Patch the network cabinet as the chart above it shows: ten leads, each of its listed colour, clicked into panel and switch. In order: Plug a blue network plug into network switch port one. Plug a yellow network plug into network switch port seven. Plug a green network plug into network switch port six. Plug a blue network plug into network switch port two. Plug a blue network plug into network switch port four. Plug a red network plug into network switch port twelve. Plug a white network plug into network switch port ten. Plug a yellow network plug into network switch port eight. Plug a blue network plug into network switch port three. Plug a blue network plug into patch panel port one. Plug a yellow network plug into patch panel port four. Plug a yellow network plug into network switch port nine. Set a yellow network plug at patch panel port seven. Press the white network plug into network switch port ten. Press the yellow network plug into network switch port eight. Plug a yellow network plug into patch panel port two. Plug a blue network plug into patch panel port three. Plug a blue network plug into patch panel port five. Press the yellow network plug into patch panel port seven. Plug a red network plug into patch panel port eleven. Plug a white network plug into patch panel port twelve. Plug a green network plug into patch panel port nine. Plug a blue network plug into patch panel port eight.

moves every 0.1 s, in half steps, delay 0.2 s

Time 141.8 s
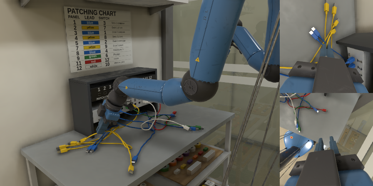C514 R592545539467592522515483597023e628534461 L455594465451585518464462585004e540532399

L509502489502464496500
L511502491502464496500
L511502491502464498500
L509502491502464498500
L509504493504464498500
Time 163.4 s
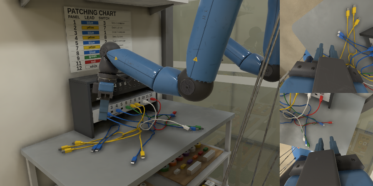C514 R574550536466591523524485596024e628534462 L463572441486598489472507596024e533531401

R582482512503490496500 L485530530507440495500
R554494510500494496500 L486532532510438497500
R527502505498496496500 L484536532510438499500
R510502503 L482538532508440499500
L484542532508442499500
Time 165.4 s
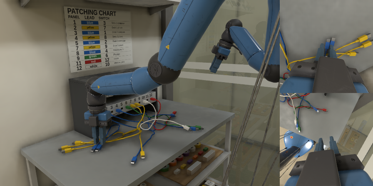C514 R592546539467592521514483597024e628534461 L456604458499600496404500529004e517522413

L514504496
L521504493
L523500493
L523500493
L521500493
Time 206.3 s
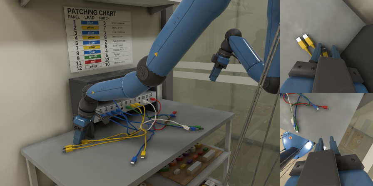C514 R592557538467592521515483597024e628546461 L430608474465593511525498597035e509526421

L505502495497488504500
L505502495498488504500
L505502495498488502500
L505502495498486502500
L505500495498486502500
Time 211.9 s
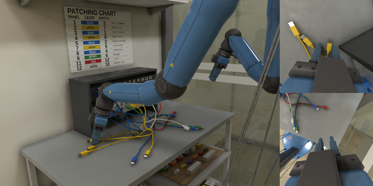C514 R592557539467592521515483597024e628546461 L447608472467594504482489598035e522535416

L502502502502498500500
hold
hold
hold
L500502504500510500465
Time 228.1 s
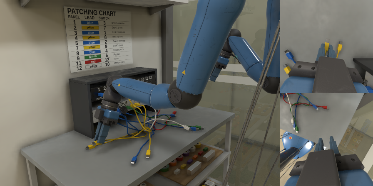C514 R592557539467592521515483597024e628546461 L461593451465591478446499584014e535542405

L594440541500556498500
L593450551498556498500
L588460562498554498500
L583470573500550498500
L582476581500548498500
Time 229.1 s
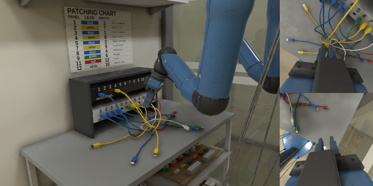C514 R592557539467592521515483597024e628546461 L508572487462591515538500592014e549544405

L535506605502536500500
L505516610502528500500
L477526612500520498500
L454530606502514498500
L446536591502510500500
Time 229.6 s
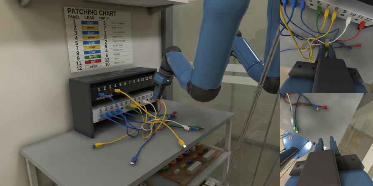C514 R592557539467592521515483597024e628546461 L515575516469592525564501576014e546537425

L450540572502506500500
L461534547
L473526525
L485516510
hold
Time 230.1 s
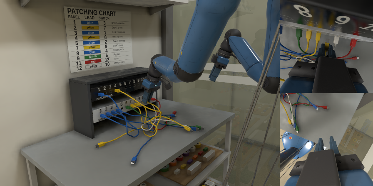C514 R592557539467592521515483597024e628546461 L503584534471592527568500573014e540526440

hold
L495502505
L491502509500502500500
L489500511
L489500509
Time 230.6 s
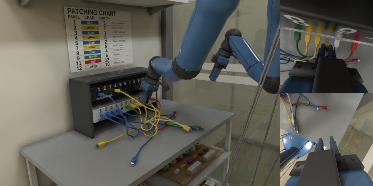C514 R592557539467592521515483597024e628546461 L502585535471592528569500573014e539524442

L489500509
L487500512
L486502514
L484502514
L485502512
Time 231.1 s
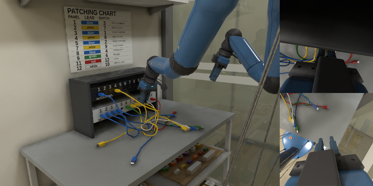C514 R592557538467592521515483597024e628546461 L500585537471592527569500572014e537521445

hold
L496502502
L502500498
L503500496
hold
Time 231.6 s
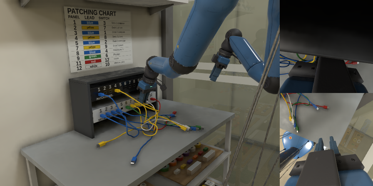C514 R592557539467592521515483597024e628546461 L500585537471592528569500572014e537522445

hold
hold
hold
L502500496498500500534
hold
hold
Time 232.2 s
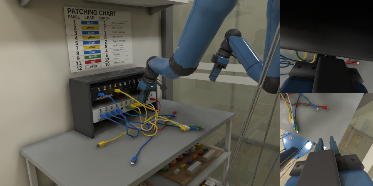C514 R592557539467592521515483597024e628546461 L500585537471591528569500572014e538522444

hold
hold
hold
L500500502500498500500
hold
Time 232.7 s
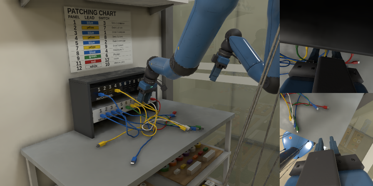C514 R592557539467592521515483597024e628546461 L500586537471592527569500572042e538522444

hold
hold
L498498502
hold
hold
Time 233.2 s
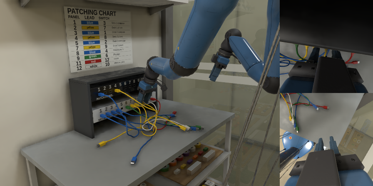C514 R592557539467592521515483597024e628546461 L500586536471592528569500572042e538523444

hold
hold
hold
hold
hold
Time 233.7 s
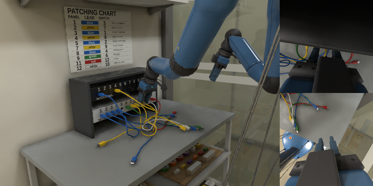C514 R592557539467592521515483597024e628546461 L500586536471592527569500572043e538522444

hold
hold
hold
hold
hold
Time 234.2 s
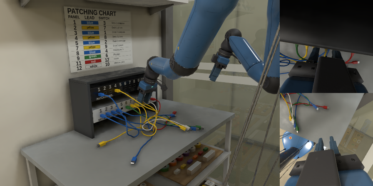C514 R592557539467592521515483597024e628546461 L500586536471592527569500573043e538522444

hold
hold
hold
hold
hold
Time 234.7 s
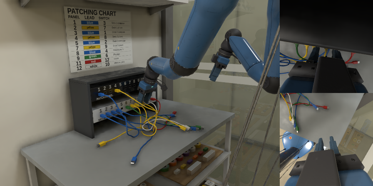C514 R592557539467592521515483597024e628546461 L500586536471592527569500573043e538522444

hold
hold
hold
hold
hold
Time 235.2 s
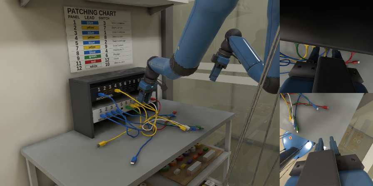C514 R592557539467592521515483597024e628546461 L500586536471592527569500573043e538522444

hold
hold
hold
hold
hold
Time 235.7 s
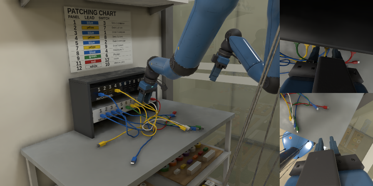C514 R592557539467592521515483597024e628546461 L500586536471592527568500573043e538522444

hold
hold
hold
hold
hold
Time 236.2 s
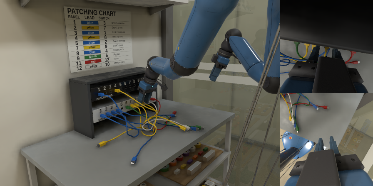C514 R592557538467592521515483597024e628546461 L500586536471592527568500573043e538522444

hold
hold
hold
L498486502
L503464494
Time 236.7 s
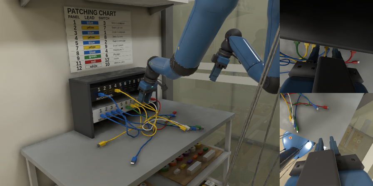C514 R592557539467592521515483597024e628546461 L500586536471592527568500573044e538522444

L499434472502496502500
L487406443502486502500
L476414416500478502500
L465428410500472500500
L457438410500468498500
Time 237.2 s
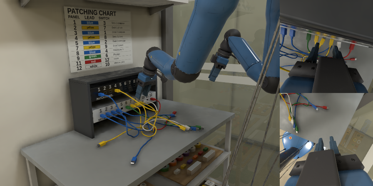C514 R592557539467592521515483597024e628546461 L498570526469592525561500579048e538529436

L453446413498466498500
L453454409498466498500
L454460401500464500500
L453470395500464500500
L447484396500466498500
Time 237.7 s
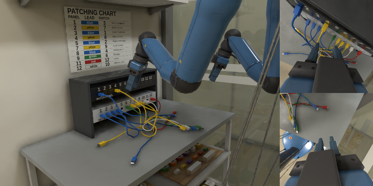C514 R592557539467592521515483597024e628546461 L485555501464592515534498594048e536535425

L442504402500468498500
L443530410498470496500
L446556420498474496500
L454576435498480498500
L464592450496488498500
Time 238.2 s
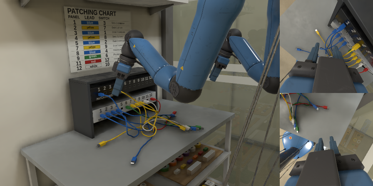C514 R592557539467592521515483597024e628546461 L470560475464593504505498600048e533539413

L470602465
L475604479498500498500
L480602488
L483586496
L486558500
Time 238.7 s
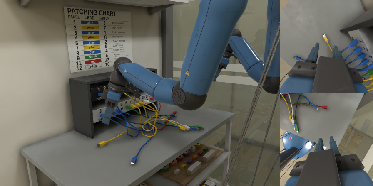C514 R592557539467592521515483597024e628546461 L461590465466594500500500600048e534541407

L492530501
L498510500
hold
hold
hold
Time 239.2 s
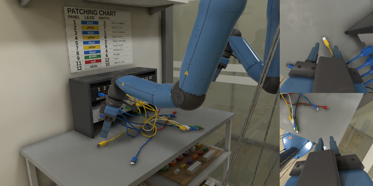C514 R592557539467592521515483597024e628546461 L460596466465594500500500600048e534541407

L494516499500500498500
L486532500500500496500
L484538500
L486536500502500498500
L490530499
